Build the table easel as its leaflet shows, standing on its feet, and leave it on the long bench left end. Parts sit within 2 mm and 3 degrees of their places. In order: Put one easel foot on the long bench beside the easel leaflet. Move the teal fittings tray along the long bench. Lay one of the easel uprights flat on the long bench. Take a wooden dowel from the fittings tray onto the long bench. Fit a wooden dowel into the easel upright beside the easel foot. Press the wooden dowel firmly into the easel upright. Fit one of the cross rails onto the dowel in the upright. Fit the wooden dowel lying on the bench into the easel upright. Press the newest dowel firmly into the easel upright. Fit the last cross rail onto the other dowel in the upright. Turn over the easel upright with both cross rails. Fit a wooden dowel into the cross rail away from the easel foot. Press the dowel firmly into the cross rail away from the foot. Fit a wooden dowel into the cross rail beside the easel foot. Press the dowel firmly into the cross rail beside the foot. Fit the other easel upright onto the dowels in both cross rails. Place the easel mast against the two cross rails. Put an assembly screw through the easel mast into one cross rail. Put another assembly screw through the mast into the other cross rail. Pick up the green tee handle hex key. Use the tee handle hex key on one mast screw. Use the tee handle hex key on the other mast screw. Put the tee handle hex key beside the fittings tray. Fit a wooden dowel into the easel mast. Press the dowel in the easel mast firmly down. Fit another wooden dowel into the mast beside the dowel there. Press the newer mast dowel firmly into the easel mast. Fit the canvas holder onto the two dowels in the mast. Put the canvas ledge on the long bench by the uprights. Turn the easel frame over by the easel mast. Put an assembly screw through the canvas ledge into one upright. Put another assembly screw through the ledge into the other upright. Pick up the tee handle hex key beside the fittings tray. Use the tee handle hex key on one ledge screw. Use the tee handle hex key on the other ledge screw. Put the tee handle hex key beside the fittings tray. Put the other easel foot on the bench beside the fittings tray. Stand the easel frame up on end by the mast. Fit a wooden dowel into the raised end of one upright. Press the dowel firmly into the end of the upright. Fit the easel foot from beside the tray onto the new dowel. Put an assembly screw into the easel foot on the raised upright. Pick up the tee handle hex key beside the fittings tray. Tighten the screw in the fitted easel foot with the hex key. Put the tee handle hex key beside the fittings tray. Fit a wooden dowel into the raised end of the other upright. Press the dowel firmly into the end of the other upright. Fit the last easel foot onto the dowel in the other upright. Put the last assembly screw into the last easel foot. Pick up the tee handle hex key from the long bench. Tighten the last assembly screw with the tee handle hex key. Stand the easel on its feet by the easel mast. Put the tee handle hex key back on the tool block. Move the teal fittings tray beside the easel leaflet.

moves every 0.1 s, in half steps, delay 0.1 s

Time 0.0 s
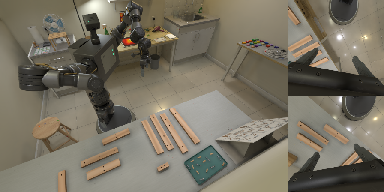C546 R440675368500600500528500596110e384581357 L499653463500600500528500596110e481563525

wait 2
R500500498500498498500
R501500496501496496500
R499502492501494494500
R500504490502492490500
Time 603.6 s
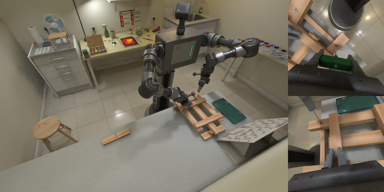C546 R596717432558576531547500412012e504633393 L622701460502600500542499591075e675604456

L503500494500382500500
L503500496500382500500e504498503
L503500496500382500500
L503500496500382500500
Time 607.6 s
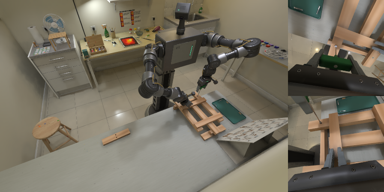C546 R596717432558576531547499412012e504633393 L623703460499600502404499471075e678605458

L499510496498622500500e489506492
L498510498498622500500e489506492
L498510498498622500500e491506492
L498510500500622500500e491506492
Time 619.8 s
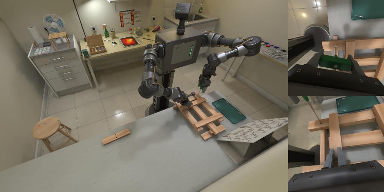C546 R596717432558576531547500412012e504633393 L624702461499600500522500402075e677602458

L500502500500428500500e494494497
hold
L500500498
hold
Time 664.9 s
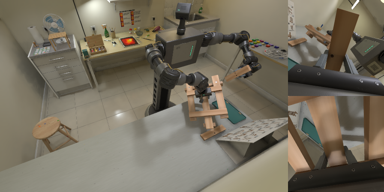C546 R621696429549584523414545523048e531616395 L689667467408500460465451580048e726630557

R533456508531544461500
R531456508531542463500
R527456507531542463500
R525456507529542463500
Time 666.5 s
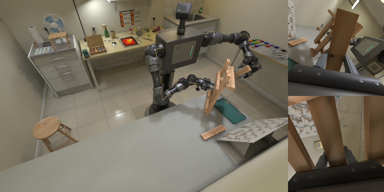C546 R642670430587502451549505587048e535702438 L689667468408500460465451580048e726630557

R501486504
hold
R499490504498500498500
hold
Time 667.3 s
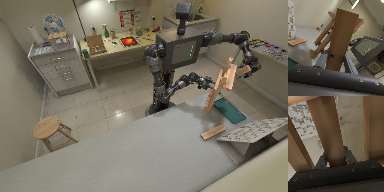C546 R643668430585500447553500585048e537703442 L689667467408500460465451580048e726630557

R499490504498500498500
hold
hold
hold
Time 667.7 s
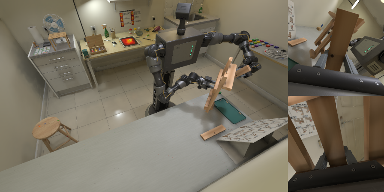C546 R643668430585500447553500585048e538703442 L689667467408500460465451580048e726630557

hold
R498490502 L498494502
R498478502e501482494 L498482502e500486500
R498462502e501464494 L498466502e500468500
R497446504e503452496 L498452502e500454500
R495438503e506452501 L497442504e499450504
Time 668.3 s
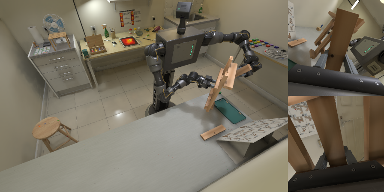C546 R643663430585500447553500585048e538698441 L689663467408500460465451580048e726625557

R497438504e506452501 L497442504e499450504
R498444502e504452501 L498446502e500452502
R500450502e500454500 L498452502e500454500
R498448502e500454500 L498452502e500454500
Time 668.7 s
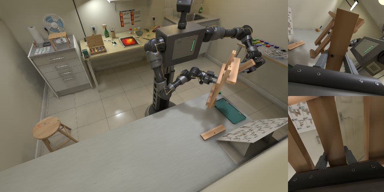C546 R643653430585500447553500585048e539688442 L689652467408500460465451580048e726615557

R498448502e500452500 L498452502e500454500
R498454502e496452497 L498456502e500454498
R498466502e492458497 L497468504e501462494
Re492478499
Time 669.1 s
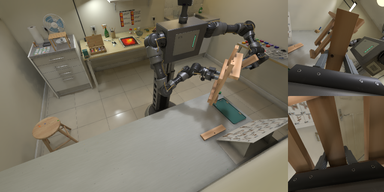C546 R643645430585500447553500585048e538681441 L689644467408500460465451580048e726608557

R498492502
hold
hold
L498496502
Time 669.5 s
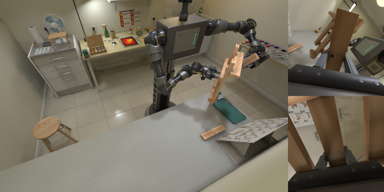C546 R643643430585500447553500585048e537679442 L689643467408500460465451580048e726606557

hold
B500500496
B500500485
B500500469
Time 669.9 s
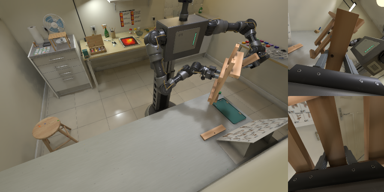C546 R641643429584500446554500584048e536679442 L688643466408500462467451580048e726606554

R494494497 L494498497 B500500454
B500500444
B500500435
B500500431
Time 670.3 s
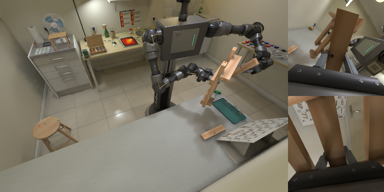C546 R626643419576500435565500576048e526678446 L678643449403500475478451584048e728606536

L497496504 B500500429
B500500431
R497494504 B500500437
B500500447
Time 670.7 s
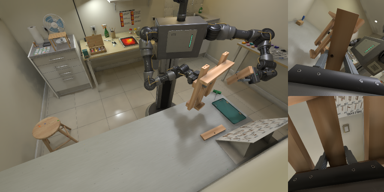C546 R599643408559500419581500559048e506678459 L656643425400500498498451587048e724606494

R499494504 B500500458
B500500472
B500500487
R505494505 L505498507
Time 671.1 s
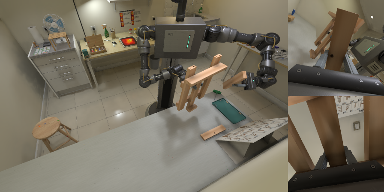C546 R587643406551500414586500551048e500678465 L645642417400500507506451587048e720606479

L505498505
hold
hold
hold
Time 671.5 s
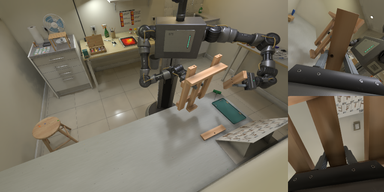C546 R588643406551500414586500551048e500679465 L647643418400500507506451587048e720606480

R498504502 L496510501503496494500
R500518502 L496526501510490488500
R500538502 L494550501518480479500
R498552502 L492570501526472470500
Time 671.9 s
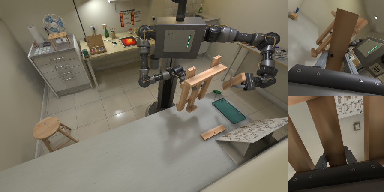C546 R588646406551499414586499551048e499679466 L646646417400505503500447585048e721605481

R496566499 L491586503529466463500
R496570497500502502500e477508516 L491592503532464459500
R496572499e483508515 L493594503532464457500
R500572500e489508516 L496594501534464457500
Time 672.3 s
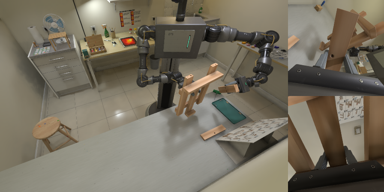C546 R588660405551499414586499551048e494681469 L644664417406531484467435568048e722604486

R500570502e491510517 L499592504534464459500
R500562502e495508517 L499592504532464459500
R496548501e498506514 L497590506532464459500
R496536499e498504510 L497590508532464459500
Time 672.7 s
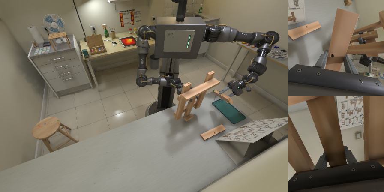C546 R588675405550499414586500550048e492683473 L644685418428563473431437537048e721605483

R496526501e499504506 L498588510532464459500
R498516502e499502504 L498588510532464459500
R498508502e502500502 L501588508534464459500
R498510502e502502502 L501588508534464459500
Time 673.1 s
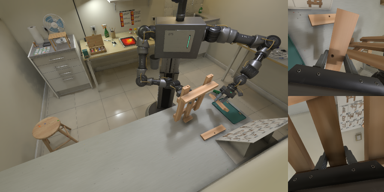C546 R588679405550499414586500550048e492683474 L643701419451583474413452508048e718607473

Re502502502 L501588504532464459500
L501588504532464459500
L501584506531466461500e407530386
L501578508529470464500e402534399
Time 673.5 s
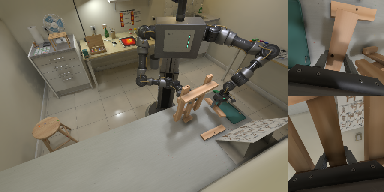C546 R588679405550499414586500550048e492683474 L644721421485598488405482474048e701614446

L499574508523478472500e414540426
L499570506516484480500e432542451
L499562504508490489500
L500552502
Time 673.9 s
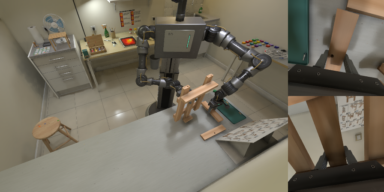C546 R588679405550499414586500550048e492683474 L644733422500600499408499462048e688620436

L500536500
L500522500
hold
hold
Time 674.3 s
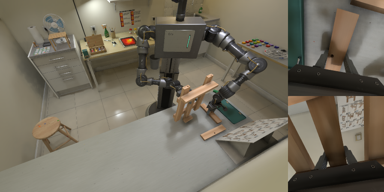C546 R588679405550499414586500550048e492683474 L644740422500600500408500461048e685626435

hold
hold
L500500500500500500521
hold
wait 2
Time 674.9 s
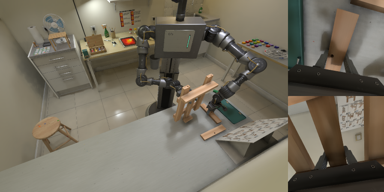C546 R588679405550499414586500550048e492683474 L644740422500600500408500461052e685626435

hold
hold
L500492500
L498480500
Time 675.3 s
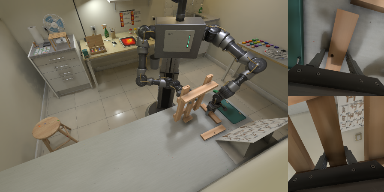C546 R588679405550499414586500550048e492683474 L644740422500600499408500461069e685626435

L504466499502506498500
L516454499503514496500
L547454498505534493500
L584466499509556485500e530470515
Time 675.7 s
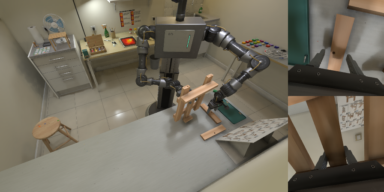C546 R588679405550498414586500550048e492683474 L647732422503600501404503471069e688620435

L610482497516574480500e531480520
L622490497520582479500e527492521
L624492498524584480500e523490518
L626492498526586482500e521494518
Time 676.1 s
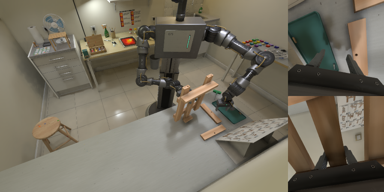C546 R588679405550499414586500550048e492683474 L667729422516598506403515518069e693617438

L626490498529584483500e521500520
L628490498533584484500e517500517
L622492497535578486500e510504512
L612496498537572488500e505506507
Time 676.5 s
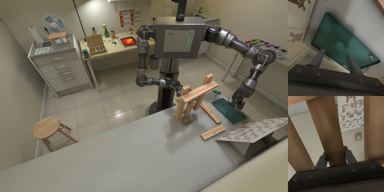C546 R588679405550499414586500550048e492683474 L693727422532594513431514571069e697617442

L592508498532558490500e494516499
L565528497524542492500e488532498
L537540498513524496500e488538500
L516538499
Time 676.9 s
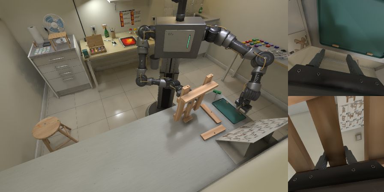C546 R588679405550499414586500550048e492683474 L710731422543588518462500593069e696622443

L503524496500504500500
L498512498
hold
hold
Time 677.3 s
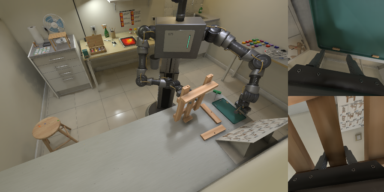C546 R588679405550499414586500550048e492684474 L711735421544588517464500593069e695624443

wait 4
L498500498
hold
hold
hold
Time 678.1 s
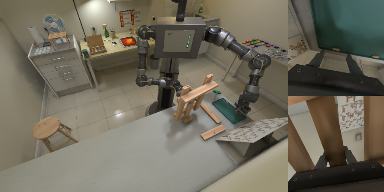C546 R588679405550499414586500550048e492684474 L710735421544588517464500593069e695624442

L500500500500500500460
L500500500500500500460
L500500500500500500460
L500500500500500500460
L500500498500500500463
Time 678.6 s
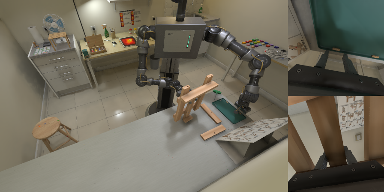C546 R588679405550499414586500550048e492684474 L710735421544588517464500593037e695624443

hold
hold
hold
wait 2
L500504500500500498495
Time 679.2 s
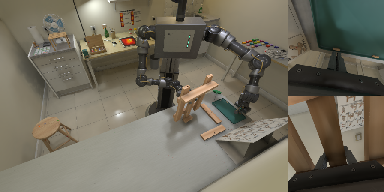C546 R588679405550499414586500550048e492684474 L710735421544588517464500593004e695624443

L502510500
L502514500
L502516500
L502514498
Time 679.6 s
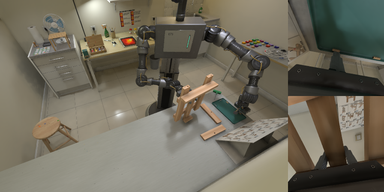C546 R588679405550499414586500550048e492684474 L711737421544588517464500593000e694626442

L500510498
hold
hold
L496504497
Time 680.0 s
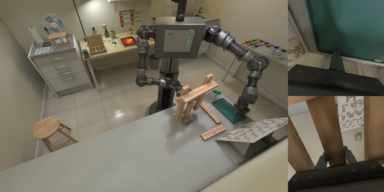C546 R588679405550498414586500550048e492684474 L711738421544588517464500593000e693627442

L492504497
L491506496
L491506496
L491506496
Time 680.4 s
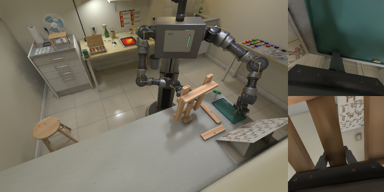C546 R588679405550498414586500550048e492684474 L709738420544588517464500593000e692627441

L491506496
L491506496
L491506496
L492504497
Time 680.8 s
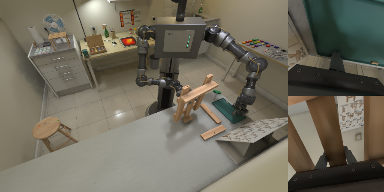C546 R588679405550498414586500550048e492684474 L707739419544588517464500593000e690628440

L494504497
hold
L500500500
L500494500
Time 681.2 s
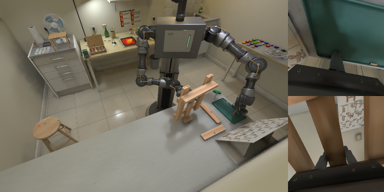C546 R588679405550498414586500550048e492684474 L706739419544588517464500593000e690629440

L500488498
L500474498
L500464500
L500462500
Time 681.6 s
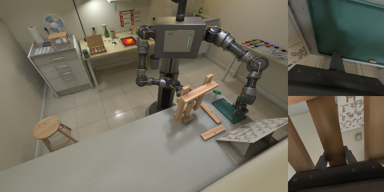C546 R588679405550498414586500550048e492684474 L706735419544588517464500593000e692625440

L500470498
L500482498
hold
hold
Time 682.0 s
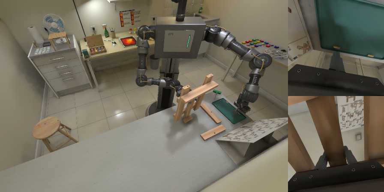C546 R588679405550498414586500550048e492684474 L706731419544588517464500593000e694622441

hold
L500500500494490499514
L500500500486478498500
L500500500474458495500
L500500500464442496500
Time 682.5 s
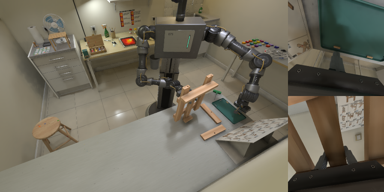C546 R588679405550498414586500550048e492684474 L706730419544589516455507589008e695623442

L500500502458428497500
L500500502454422496500
L500500500454422496500
L500500500454422498500
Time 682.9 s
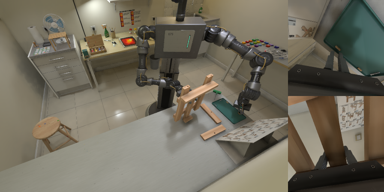C546 R588679405550498414586500550048e492684474 L706730419541591511423527558014e699623447

L500500500455420500500
L500498500457420502500
L500498500457418502500
L500498500457418504500
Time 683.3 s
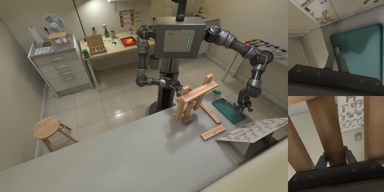C546 R588679405550498414586500550048e492684474 L706730419537593503407537492014e705623455

L500498502458420507500e521496530
L500498500460420509500
L500498500462418509500
L502498502461418511500
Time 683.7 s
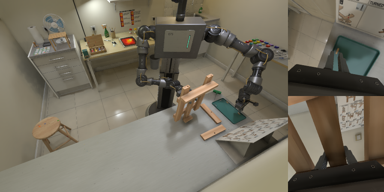C546 R588679405550498414586500551048e492683474 L706730420533594496427522435014e709623461

L500498502463418512500
L502498500463418514500
L500500500465418516500
L502500500464416518500
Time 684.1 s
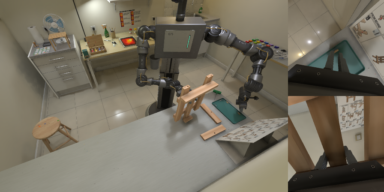C546 R588679405550498414586500551048e492683474 L706729420530595490467500406014e712623466

L500498500466416518500
L500498500466416520500
L498498500468418523500e512490522
L500496500469418523500
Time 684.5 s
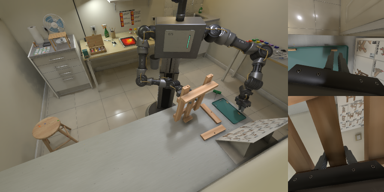C546 R588679405550498414586500551048e492683474 L706729420526595483525476406014e715623472

L498496500469418525500
L500498502471418527500
L500496502472418530500
L500496500472418530500
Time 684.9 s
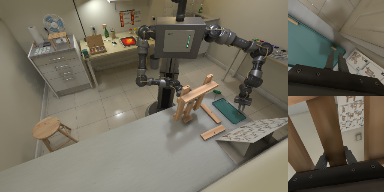C546 R588679405550498414586500551048e492684474 L706728420521595475579469448014e718621478

L500498500474420530500
L500500500476420532500
L500500500478424531500
L500504500481434529500
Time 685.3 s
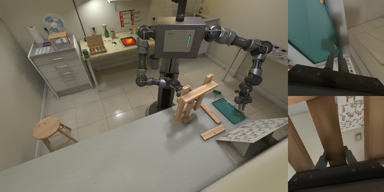C546 R588679405550498414586500551048e492684474 L706728420517594469599484504014e719620482

L500522500486452522500
L502538500489466514500
L500540500495482507500
L500532500
